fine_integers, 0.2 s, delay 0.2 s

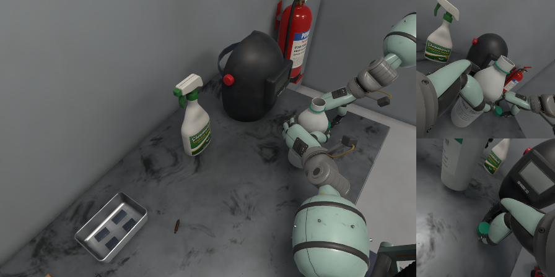R 475 -168 876, -1 0 -100, 87 50 0, 29, tips 15 25 124, 21 69 126, 4 68 125, -12 62 122. L 478 -8 1006, -2 -91 -41, -100 3 -1, 63, tips 15 -9 124, 20 -86 125, 4 -88 125, -13 -90 121. Camera 365 554 1571, 42 -50 -76, -80 -59 -6
47468,-16785,87643,-15653,-27171,38,2887,1506,2487,12416,2099,6925,12583,407,6822,12544,-1241,6171,12175,47834,-809,100612,14814,-15356,9716,6327,1454,-881,12407,2008,-8597,12515,353,-8821,12524,-1283,-9013,12117

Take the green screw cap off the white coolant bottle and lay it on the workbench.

47465,-16687,86510,-15699,-27229,-51,1362,1906,5687,11216,2024,4693,11795,485,5682,12124,-1242,6167,12178,47767,-794,100725,14821,-15378,9713,4838,1793,-4344,11721,1976,-6750,12424,417,-7771,12341,-1229,-8302,12117
